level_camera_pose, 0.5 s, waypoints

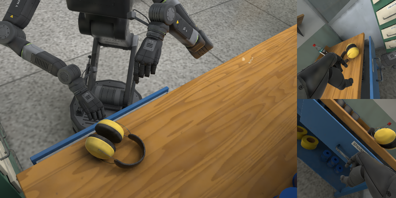R -137 880 628, 17 97 -15, 72 -23 -66, 17, tips 15 25 125, 15 69 126, 7 44 74, -10 40 66, -21 39 60. L 24 610 622, -6 98 -17, 33 18 93, 25, tips 15 -19 124, 15 -74 125, 7 -43 74, -10 -40 66, -21 -39 59. Camera 904, 7 76 65, 100 -9 0
R466720407517597485572477434017t500500500i500500500m500500500r500500500l500500500 L506652406494598483533518593025t500500500i500500500m500500500r500500500l500500500

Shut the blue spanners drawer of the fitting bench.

R476721393523595478569468435020i499506501m500499500 L506652405494598483533518593025i500499500r500500499
